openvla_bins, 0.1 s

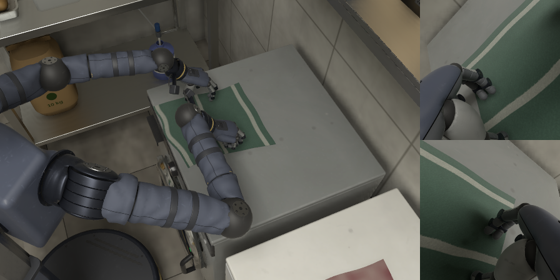R 46 9 1334, 3 55 84, 97 -20 10, 55, tips 15 12 124, 23 81 126, 6 82 125, -10 40 66, -21 39 60. L -33 -140 1435, 3 55 84, -98 20 -9, 55, tips 15 -11 124, 24 -82 126, 6 -81 125, -10 -40 66, -22 -39 59. Camera 1136, -2 -55 -84

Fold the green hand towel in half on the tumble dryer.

128 128 128 128 128 128 99 128 129 128 128 126 128 128 127 128 128 128 128 128 128 128 128 128 128 128 128 128 98 128 127 128 128 130 128 128 129 128 128 128 128 128 128 128
